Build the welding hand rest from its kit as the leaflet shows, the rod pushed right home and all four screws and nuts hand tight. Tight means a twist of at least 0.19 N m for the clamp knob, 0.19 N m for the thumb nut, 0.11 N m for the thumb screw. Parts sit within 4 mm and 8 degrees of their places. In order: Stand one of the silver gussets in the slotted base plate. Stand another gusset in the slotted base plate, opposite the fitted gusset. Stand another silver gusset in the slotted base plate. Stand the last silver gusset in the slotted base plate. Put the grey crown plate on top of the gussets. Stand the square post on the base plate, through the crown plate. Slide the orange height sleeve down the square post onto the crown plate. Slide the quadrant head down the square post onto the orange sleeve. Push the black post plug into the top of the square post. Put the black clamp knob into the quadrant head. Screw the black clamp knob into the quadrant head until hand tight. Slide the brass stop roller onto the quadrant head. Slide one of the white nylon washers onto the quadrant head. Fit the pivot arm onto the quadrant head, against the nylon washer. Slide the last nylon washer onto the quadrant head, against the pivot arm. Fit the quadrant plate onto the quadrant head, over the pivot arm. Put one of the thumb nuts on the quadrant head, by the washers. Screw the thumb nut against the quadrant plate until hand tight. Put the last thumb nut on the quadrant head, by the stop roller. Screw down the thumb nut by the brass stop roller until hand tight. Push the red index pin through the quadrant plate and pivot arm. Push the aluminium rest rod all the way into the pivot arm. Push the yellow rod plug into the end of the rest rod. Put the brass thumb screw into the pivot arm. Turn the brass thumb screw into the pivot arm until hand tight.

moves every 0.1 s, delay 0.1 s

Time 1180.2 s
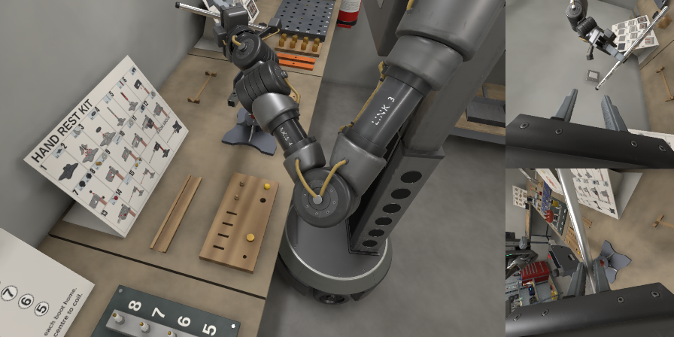C550 R478613488492565424461568562015e531560580 L477589447458500591500600500045e532615332

R514462476486507492500
R513467475486506492500
R509474474486505492500
R505480473486505491500
R502485471486505491500
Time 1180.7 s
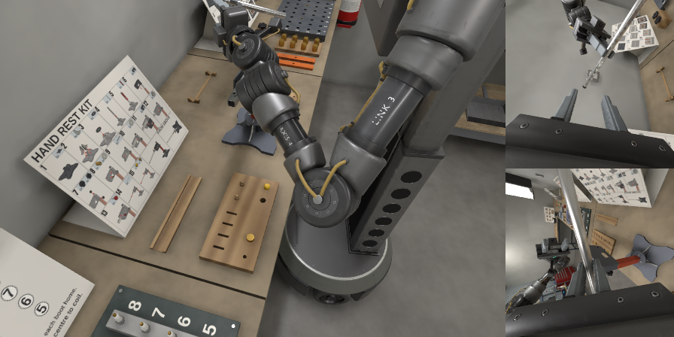C550 R484597476490548413478585548015e535562583 L477589447458500591499600500045e532615332

R501487469486505491500
R501488466486503491500
R501490464487502491500
R500492462488502491500
R499493463489502492500
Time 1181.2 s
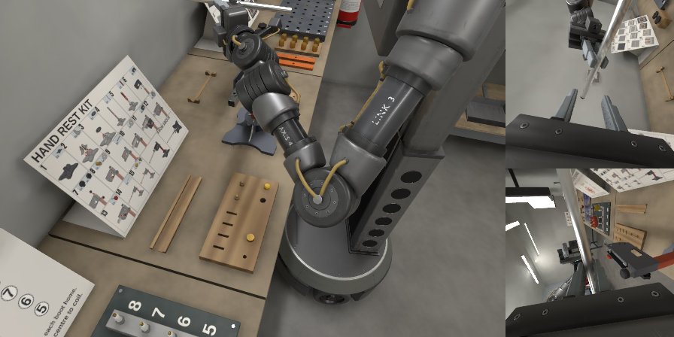C550 R485591460491529405495596529015e531572577 L477589447458500591500600500045e532615332

R499495474492501494500
hold
R500499499
hold
hold
